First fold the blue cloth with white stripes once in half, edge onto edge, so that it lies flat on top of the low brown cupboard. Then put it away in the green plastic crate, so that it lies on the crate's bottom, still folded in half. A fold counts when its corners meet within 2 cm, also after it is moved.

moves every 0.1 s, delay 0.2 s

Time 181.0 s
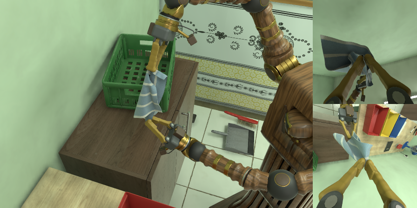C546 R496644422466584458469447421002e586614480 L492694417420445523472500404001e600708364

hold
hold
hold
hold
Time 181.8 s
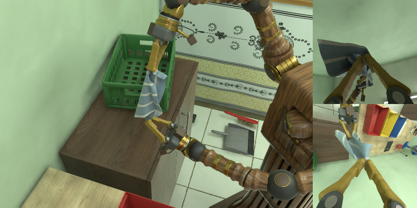C546 R496644422466584458469447421002e586614480 L492694417420445523472500404001e600708364

hold
hold
hold
hold
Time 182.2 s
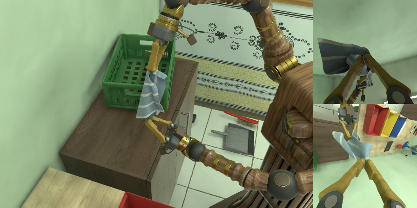C546 R496644422466584458469447421002e586614480 L492694417420445523472500404001e600708364

hold
hold
hold
hold
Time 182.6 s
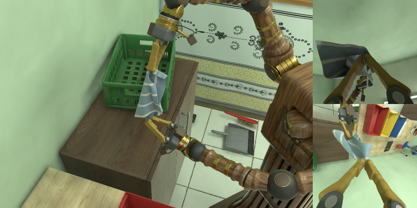C546 R496644422466584458469447421002e586614480 L492694417420445523472500404001e600708364

hold
hold
hold
hold
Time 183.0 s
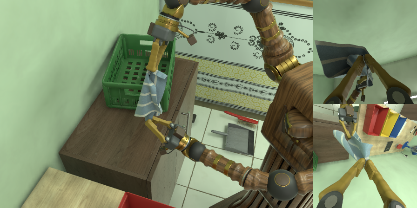C546 R496644422466584458469447421002e586614480 L492694417420445523472500404001e600708364

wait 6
R499500502499502500500 L505499500499500498500
R494501503499504501500 L505499500499499497500
R488503503498507501500 L505498498499498495500
R483505504497509501500 L506498498498497493500e502504495
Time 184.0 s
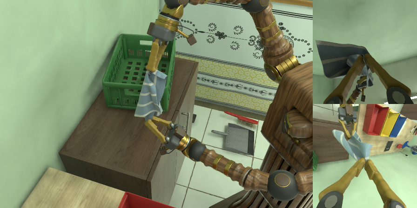C546 R495644422465584458468447422002e585614480 L492694416419447523473500404001e600708363

R478508505496512502500 L506498497498497491500
R475511505495514502500 L506498497497496489500
R472515505495516502500 L506497497497496488500
R470517505495518502500 L505497496497496487500
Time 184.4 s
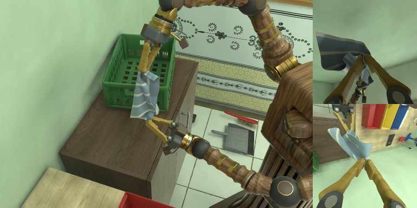C546 R488646423460582459460444428002e583615479 L492694415414454522476500403001e601710359

R470519504494518502500 L504497495497497486500
R471519504494518502500 L504497495497498486500
R472521504493518501500 L504497496497498485500
R473521504493517501500 L503498496497498485500
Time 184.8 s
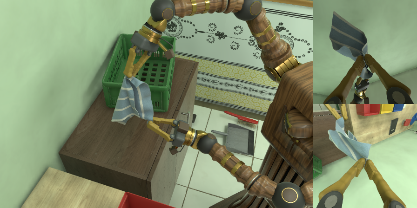C546 R477652424450578463447439441002e579618475 L493694414407470519480500402001e602709354

R474524503493517500500 L502498496497499485500
R475525503493517499500 L502499496498499485500
R477527502492516498500 L502499497498500484500
R479529502492516498500 L501499497497500484500
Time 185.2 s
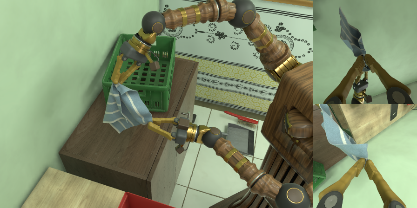C546 R465661425442575468435434461002e573624470 L493694412402490518482500402001e601699348

R481532502492516498500 L501498497497500484500
R483533500492516498500 L501499496497501484500
R486535499491516497500 L501500496497502484500
R488536498491515497500 L500501496497503484500
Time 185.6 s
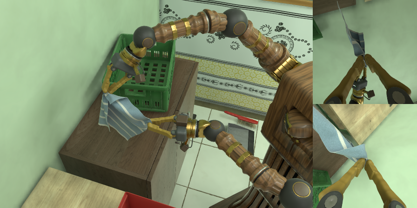C546 R456672425439574473428434481002e567630465 L493693410402510518482500402001e600687346

R491537498491515497500 L501501497497503484500
R494537497490515497500 L502501497496503483500
R497538496490515497500 L503501497496504483500
R499538495490515497500 L503502497496505483500
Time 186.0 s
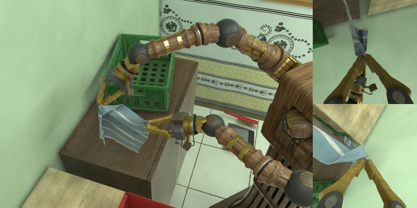C546 R451685424437574476423436503002e562636461 L492694409407529521478500402001e601675346

R501537495490514497500 L503501498496506484500
R503535495491514498500 L502501498496505485500
R504529495491512498500 L503500498497505487500
R505525496493510498500 L504501499497505489500
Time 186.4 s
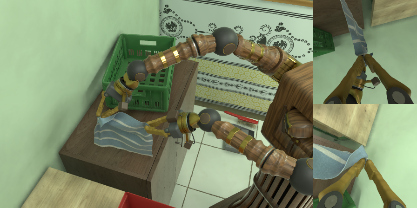C546 R450697422436574478423440522002e561640458 L491694407414546524473499404001e601668349

R505518497494507498500 L504500499498504492500
R506514498496505498500 L504501501498503494500
R505507500497503499500
hold
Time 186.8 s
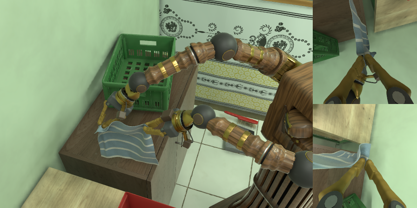C546 R450706420435573479425444535002e560643454 L491694407422557526468500405001e601666353

hold
L505499500500500500500
hold
hold
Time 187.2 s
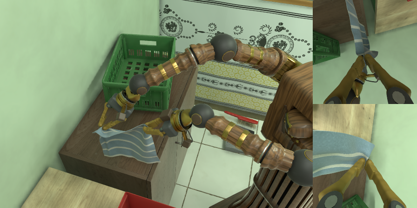C546 R450707419436573479425445538002e560644454 L491695407424559526467500406001e600666354

hold
hold
hold
hold
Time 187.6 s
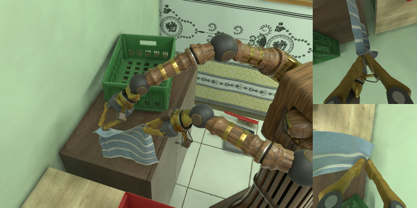C546 R450707420436573479425445538002e560643454 L491695407424559527467500406001e600666354

hold
hold
hold
hold
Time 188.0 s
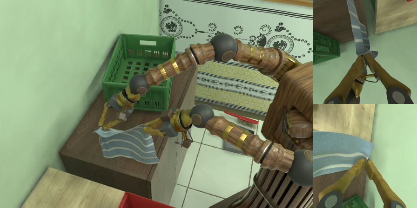C546 R450707420436573479425445538002e560643454 L491695407424559527467500406001e600666354

hold
hold
hold
hold
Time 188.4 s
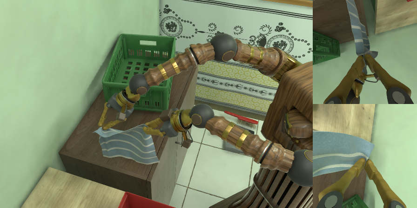C546 R450707420436573479425445538002e560643454 L491695407424559527467500406001e600666354

hold
hold
hold
hold
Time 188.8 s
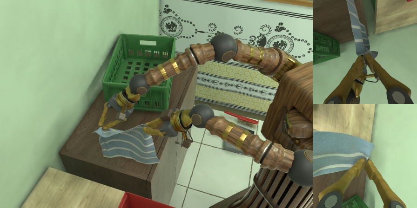C546 R450707420436573479425445538002e560643454 L491695407424559527467500406001e600666354

R501502502499500501500 L502502501
R497505502499500503500 L499505501500500501500
R493509503499500505500 L496509502501500503500
R489511503498501506500 L493512502501500504500
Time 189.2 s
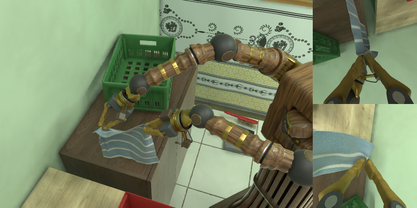C546 R449708420435573479426445538002e559644454 L490695407424559527467500406001e600667355

R488514504498501506500 L492515502501500505500
R488516506499501506500 L492517503502500505500
R491518507 L496519504502500504500
R495518508 L500518505501501504500
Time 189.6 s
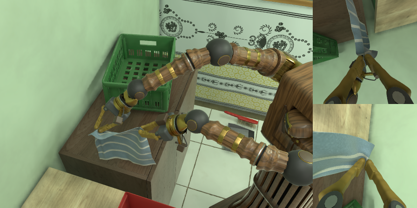C546 R444713420430568478430440539002e556650454 L485701407421555528467500406001e599672357

R501517514501501500500 L506518512501502504500
R506517522503501499500 L510517521501504504500
R510516529504501497500 L514517528501505503500
R511516532504502496500 L516516531500505502500
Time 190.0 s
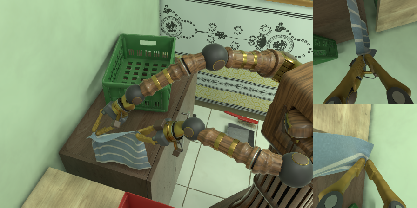C546 R442720424429567479431439539002e554654456 L484708411419550531465500406001e598676358

R512516531504502495500 L517518529500505501500
R512518528504502495500 L517519527501505500500
R512518526504501495500 L517520524502505499500
R512519525505501496500 L517521523502505499500
